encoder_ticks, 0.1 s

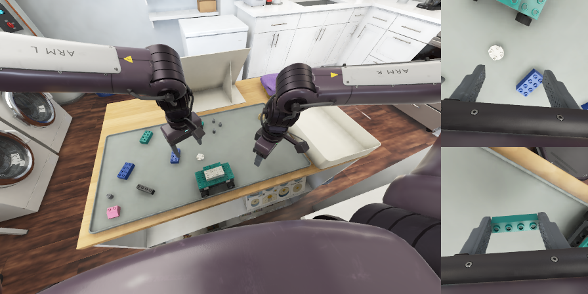R joints 124 57 -122 130 -77 11 -58, 374 -228 84, 1 -1 -100, -60 80 -1, 62. L joints 123 15 -116 103 -66 27 22, 445 30 120, 0 0 -100, -43 90 0, 78. Torso joints 688. Base. Head -12 54. Camera 127 -17 539, 57 -12 -81, -21 -98 0
3457,2691,659,3522,1176,2176,1388,62,3447,2220,724,3224,1298,2356,2303,78,688,0,0,2048,1910,2662

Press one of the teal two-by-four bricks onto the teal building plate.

3483,2604,692,3559,1210,2229,1582,52,3430,2257,687,3189,1293,2337,2317,78,688,0,0,2048,1910,2662
